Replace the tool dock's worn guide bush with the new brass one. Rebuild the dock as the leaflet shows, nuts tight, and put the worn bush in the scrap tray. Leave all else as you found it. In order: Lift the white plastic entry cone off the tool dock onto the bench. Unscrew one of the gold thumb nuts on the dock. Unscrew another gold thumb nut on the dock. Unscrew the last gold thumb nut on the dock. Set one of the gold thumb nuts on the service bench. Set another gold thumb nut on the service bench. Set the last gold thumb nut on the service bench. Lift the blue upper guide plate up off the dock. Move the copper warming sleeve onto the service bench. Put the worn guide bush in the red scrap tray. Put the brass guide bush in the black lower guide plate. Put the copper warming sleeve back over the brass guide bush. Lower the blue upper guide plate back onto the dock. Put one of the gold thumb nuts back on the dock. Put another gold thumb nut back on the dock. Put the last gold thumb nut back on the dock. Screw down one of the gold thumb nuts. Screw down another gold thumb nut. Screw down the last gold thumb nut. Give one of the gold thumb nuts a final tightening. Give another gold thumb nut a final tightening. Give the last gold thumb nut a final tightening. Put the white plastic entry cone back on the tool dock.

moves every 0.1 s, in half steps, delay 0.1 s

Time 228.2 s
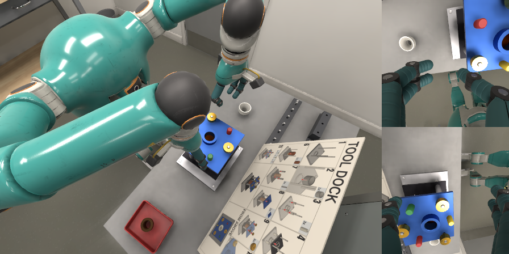C562 R491603292486598510422483560126t500425646i512574646m488574647e432557264 L523603331500600500437500422036t500527645i512474646m488474646e529559405

R573504569e573504567 L556500554500404500500
R560504555e559506558 L556500554500404500500
R544504540e540506544 L556500554500404500500
R527514523 L556500554502404498500
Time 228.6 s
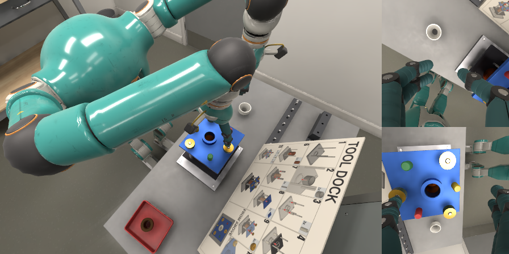C562 R506603306486599510422483560126t500425646i512574646m488574647e445558277 L536602343499600499505499400036t500527645i512474646m488474646e529559417

R514524511 L554500550502408498500
R506530504 L544498540500426500500
R502532502 L529500529500448500500
R500518500 L515500515502472500500
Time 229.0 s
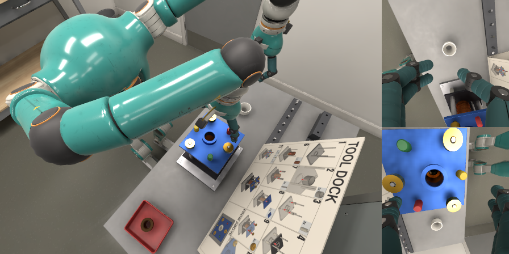C562 R509609308487599510422483560126t500425646i512574646m488574647e447561277 L546602353499600500562500422036t500527645i512474646m488474646e529560424

hold
hold
hold
R498500494
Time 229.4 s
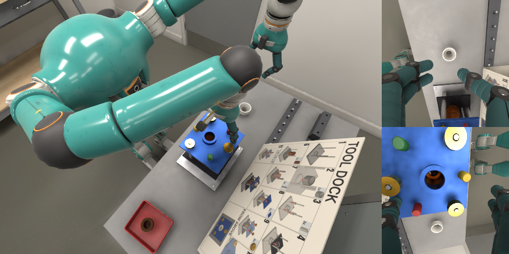C562 R509610308487599510422483560126t500425646i512574646m488574647e447561277 L547602354499600500568501427036t500527645i512474646m488474646e529560424

R497500486
R501502476
R505502466
R494500460
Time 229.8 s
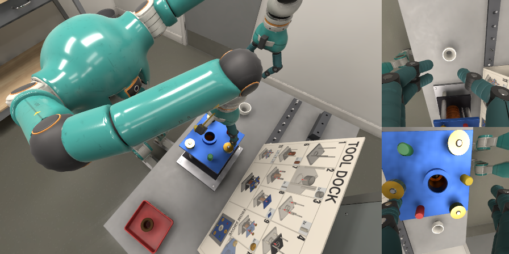C562 R509610305487599510421484559126t500425646i512574646m488574647e446562275 L547602354500600500568501427036t500527645i512474646m488474646e529560424

R474500461e475494471
R459500478e467488467 L498500498
R456500500t500505502e467488471
R465500524t500506502
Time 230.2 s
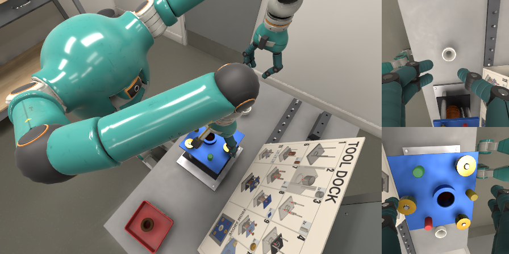C562 R504610298487599510422484560126t500420644i512574646m488574647e440561269 L547603354500600500568501427036t500527645i512474646m488474646e529560424

R478500541t500507503
R500500546t500507503
R524500545t500506502
R543502526
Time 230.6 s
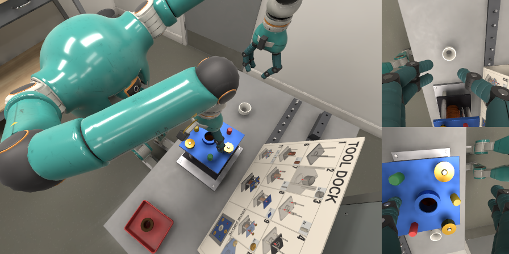C562 R500610305487599510423484562126t500428647i512574646m488574647e441560271 L547602354500600500568501427036t500527645i512474646m488474646e529560424

R546502500t500499499
R535502476t500495498
R516502463t500494498e504502504
R494500458t500491498
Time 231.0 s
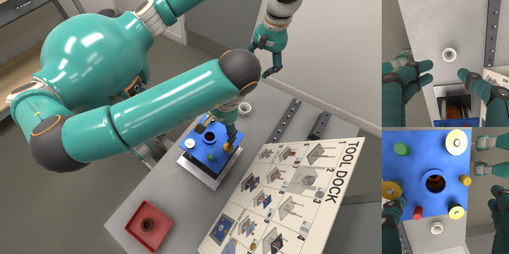C562 R509611305487599511421483559126t500431647i512574646m488574647e447562275 L547603355500600500568501427036t500527645i512474646m488474646e529560424

R474500457t500492498
R459500474
R454500498t500503501
R465500524t500504502
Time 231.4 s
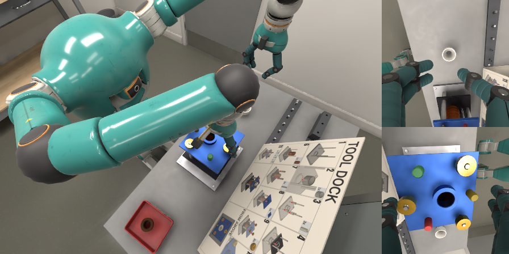C562 R504611298487599510422484560126t500419643i512574646m488574647e440561268 L547603354500600500568501427036t500527645i512474646m488474646e529560424

R480500541t500506502
R502498544t500506502e511490518
R524498545t500507502
R545500534t500505502
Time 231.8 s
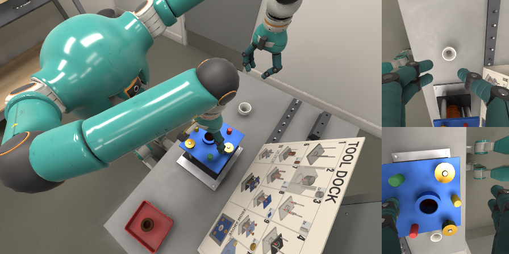C562 R500610304487599510424484563126t500427646i512574646m488574647e441560270 L547602354500600501568501427036t500527645i512474646m488474646e529560424

R552504504t500499500
R537502476t500496499
R516500461t500495498
R494500458t500494498
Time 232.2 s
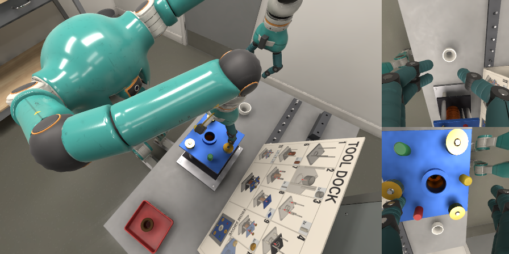C562 R509611305487599511421483559126t500430647i512574646m488574647e447563275 L547603355500600500568501427036t500527645i512474646m488474646e529560425

R474500459t500495498e473494469
R459500476e464488465
R454500498e467488469
R463500524t500505502e477490483
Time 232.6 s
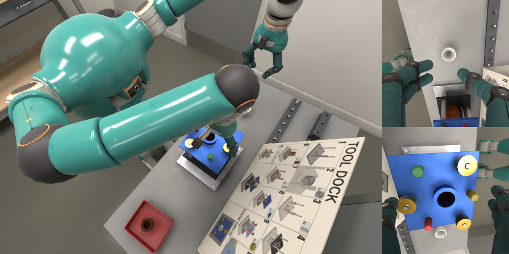C562 R504611298487599510421484560126t500420643i512574646m488574647e440561268 L547603354500600500568501427036t500527645i512474646m488474646e529560424

R478498541t500506503
R500498546t500507503
R524498545t500507503
R545502532
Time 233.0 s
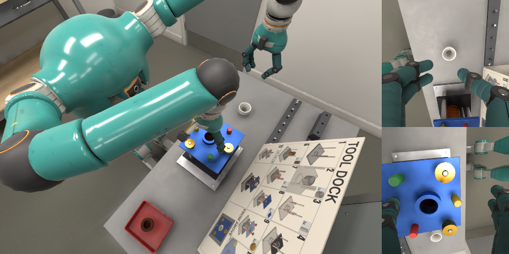C562 R500611305487599510423484562126t500428647i512574646m488574647e441560271 L547602354500600501568501427036t500527645i512474646m488474646e529560424

R550504502
R535502476t500496498
R514500463t500495498
R492500458t500493498e485496483
